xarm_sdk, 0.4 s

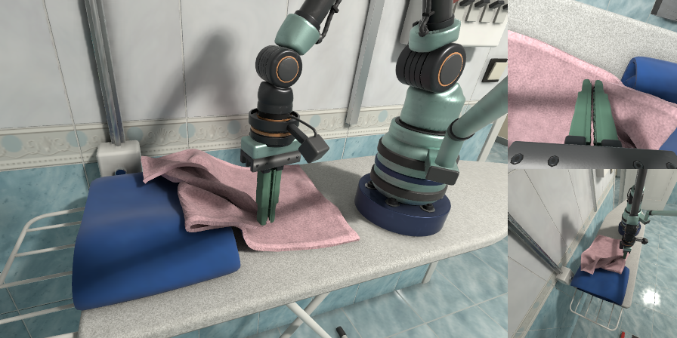R 206 242 950, 0 0 -100, 58 82 0, 3. Camera 69 610 1244, 36 -81 -47, -90 -43 5
arm.set_servo_cartesian([206.0, 241.6, 949.6, -179.8, 0.0, 144.6])
arm.set_gripper_position(28)

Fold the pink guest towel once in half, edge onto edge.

arm.set_servo_cartesian([195.6, 228.2, 913.0, -179.7, 0.0, 144.7])
arm.set_gripper_position(22)
